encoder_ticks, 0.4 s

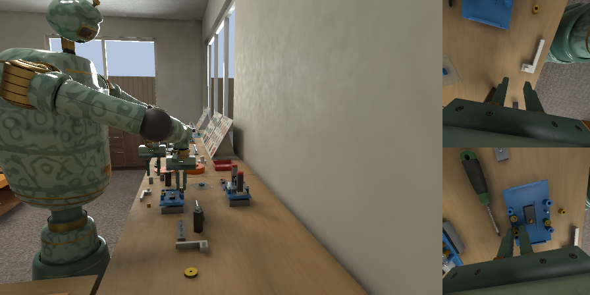R joints 78 2 -99 84 102 -95 20, 408 49 859, -1 -1 -100, -100 -6 1, 13. L joints 59 54 -87 137 89 -106 30, 282 197 874, 0 0 -100, -100 -5 0, 32. Torso joints 354. Base. Camera 455 -958 1216, 11 97 -20, 99 -11 1
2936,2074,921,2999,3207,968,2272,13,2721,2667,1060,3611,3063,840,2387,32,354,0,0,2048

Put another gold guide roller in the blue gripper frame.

2934,2080,920,3004,3204,970,2271,0,2721,2666,1060,3611,3063,839,2388,32,354,0,0,2048
